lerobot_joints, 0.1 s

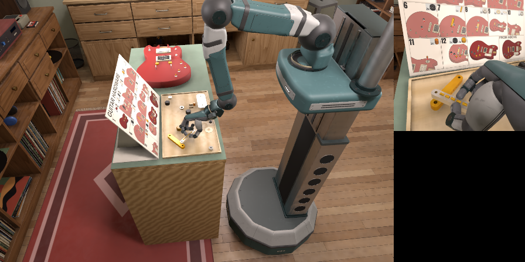R joints 0 69 125 -64 49, 509 35 897, 35 45 -82, 80 -61 0, 3, tips 18 32 107, 18 57 109, 6 44 63. Torso joints 844. Base. Camera 498 804 1728, -3 -69 -72, -100 6 -2
{"j1.pos": 0.1, "j2.pos": 69.4, "j3.pos": 125.0, "j4.pos": -63.7, "j5.pos": 49.2, "grip.pos": 3, "thumb_x.pos": 18.0, "thumb_y.pos": 32.2, "thumb_z.pos": 107.2, "index_x.pos": 18.3, "index_y.pos": 56.6, "index_z.pos": 109.3, "middle_x.pos": 6.5, "middle_y.pos": 44.5, "middle_z.pos": 63.5, "t1.pos": 844.1, "forward.pos": 0.0, "left.pos": 0.0, "turn_left.pos": 0.0}

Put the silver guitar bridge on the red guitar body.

{"j1.pos": 6.9, "j2.pos": 67.5, "j3.pos": 124.8, "j4.pos": -61.5, "j5.pos": 49.1, "grip.pos": 0, "thumb_x.pos": 17.9, "thumb_y.pos": 35.1, "thumb_z.pos": 104.7, "index_x.pos": 19.7, "index_y.pos": 49.6, "index_z.pos": 105.3, "middle_x.pos": 6.5, "middle_y.pos": 44.4, "middle_z.pos": 64.1, "t1.pos": 844.1, "forward.pos": 0.0, "left.pos": 0.0, "turn_left.pos": 0.0}
